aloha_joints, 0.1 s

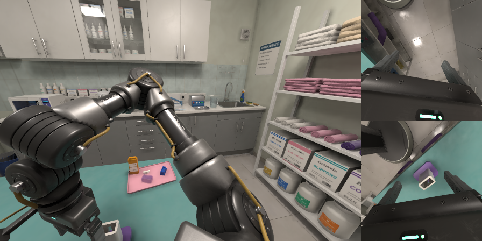R joints 128 23 -101 130 -70 29 -81, 388 -140 190, 0 0 -100, 99 17 0, 110. L joints -20 139 23 106 -68 41 134, 445 442 263, 0 0 -100, 0 100 0, 110. Torso joints 620. Base. Head -64 20. Camera 91 -84 557, 41 -85 -34, -90 -44 0
[-0.350, 2.433, 0.403, 1.857, -1.194, 0.724, 2.335, 1.00, 2.226, 0.401, -1.766, 2.262, -1.225, 0.506, -1.419, 1.00, 0.620, 0.000, 0.000, 0.000, -1.120, 0.349]

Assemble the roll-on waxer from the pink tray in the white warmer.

[-0.350, 2.433, 0.403, 1.857, -1.194, 0.724, 2.334, 1.00, 2.218, 0.420, -1.771, 2.268, -1.233, 0.497, -1.308, 1.00, 0.620, 0.000, 0.000, 0.000, -1.118, 0.350]
